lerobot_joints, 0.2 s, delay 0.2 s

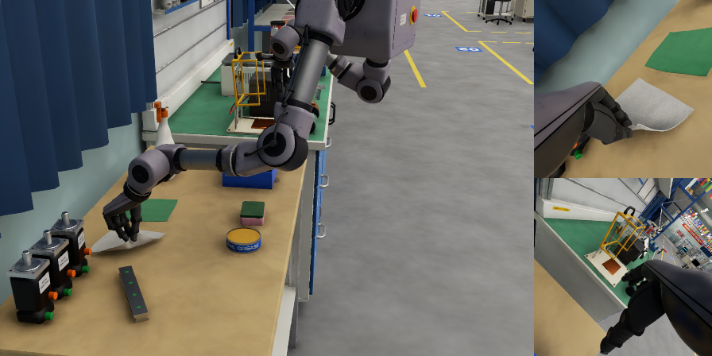R joints 2 20 127 162 110 -129, 419 -332 248, -1 -9 -100, 53 -85 7, 96, tips 15 -12 123, 26 105 124, 5 106 125, -16 106 122, -40 102 103. L joints -1 27 83 30 -50 -4, 447 457 43, -8 -1 -100, -100 -1 8, 0, tips 14 -36 126, 21 -50 126, 5 -49 126, -12 -41 57, -28 -39 52. Torso joints 654. Base. Camera -453 1479 750, 41 -83 -38, -89 -45 1
{"right_j1.pos": 2.4, "right_j2.pos": 20.0, "right_j3.pos": 127.5, "right_j4.pos": 162.4, "right_j5.pos": 109.9, "right_j6.pos": -129.2, "right_grip.pos": 100, "right_thumb_x.pos": 15.0, "right_thumb_y.pos": -12.1, "right_thumb_z.pos": 123.0, "right_index_x.pos": 25.9, "right_index_y.pos": 105.5, "right_index_z.pos": 124.4, "right_middle_x.pos": 5.0, "right_middle_y.pos": 106.4, "right_middle_z.pos": 125.3, "right_ring_x.pos": -16.1, "right_ring_y.pos": 106.2, "right_ring_z.pos": 121.7, "right_little_x.pos": -39.7, "right_little_y.pos": 102.0, "right_little_z.pos": 103.2, "left_j1.pos": -1.5, "left_j2.pos": 27.0, "left_j3.pos": 82.6, "left_j4.pos": 30.0, "left_j5.pos": -49.8, "left_j6.pos": -3.6, "left_grip.pos": 0, "left_thumb_x.pos": 14.4, "left_thumb_y.pos": -35.8, "left_thumb_z.pos": 125.7, "left_index_x.pos": 20.7, "left_index_y.pos": -50.2, "left_index_z.pos": 125.6, "left_middle_x.pos": 5.0, "left_middle_y.pos": -48.5, "left_middle_z.pos": 126.5, "left_ring_x.pos": -11.6, "left_ring_y.pos": -41.1, "left_ring_z.pos": 56.8, "left_little_x.pos": -27.5, "left_little_y.pos": -39.1, "left_little_z.pos": 51.7, "t1.pos": 654.1, "forward.pos": 0.0, "left.pos": 0.0, "turn_left.pos": 0.0}

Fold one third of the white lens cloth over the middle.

{"right_j1.pos": 2.4, "right_j2.pos": 19.9, "right_j3.pos": 127.5, "right_j4.pos": 162.4, "right_j5.pos": 109.8, "right_j6.pos": -129.2, "right_grip.pos": 100, "right_thumb_x.pos": 15.0, "right_thumb_y.pos": -12.0, "right_thumb_z.pos": 123.1, "right_index_x.pos": 25.9, "right_index_y.pos": 105.4, "right_index_z.pos": 124.4, "right_middle_x.pos": 5.0, "right_middle_y.pos": 106.3, "right_middle_z.pos": 125.3, "right_ring_x.pos": -16.1, "right_ring_y.pos": 106.2, "right_ring_z.pos": 121.8, "right_little_x.pos": -39.7, "right_little_y.pos": 102.0, "right_little_z.pos": 103.2, "left_j1.pos": 2.8, "left_j2.pos": 23.4, "left_j3.pos": 79.8, "left_j4.pos": 17.0, "left_j5.pos": -57.3, "left_j6.pos": 15.3, "left_grip.pos": 0, "left_thumb_x.pos": 15.6, "left_thumb_y.pos": -49.1, "left_thumb_z.pos": 121.9, "left_index_x.pos": 19.7, "left_index_y.pos": -42.0, "left_index_z.pos": 122.8, "left_middle_x.pos": 5.0, "left_middle_y.pos": -42.8, "left_middle_z.pos": 123.4, "left_ring_x.pos": -11.6, "left_ring_y.pos": -42.6, "left_ring_z.pos": 56.0, "left_little_x.pos": -27.3, "left_little_y.pos": -39.4, "left_little_z.pos": 51.3, "t1.pos": 654.1, "forward.pos": 0.0, "left.pos": 0.0, "turn_left.pos": 0.0}
